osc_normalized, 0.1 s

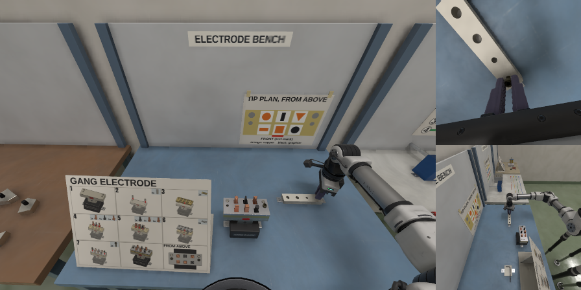R 749 -269 44, 0 0 -100, 99 -14 0, 12. Base. Camera 253 23 628, 75 21 -63, 27 -96 0

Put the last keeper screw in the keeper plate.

[-0.007, 0.014, 0.084, 0.000, 0.001, 0.010, 1.00, 0.000, 0.000, 0.000]
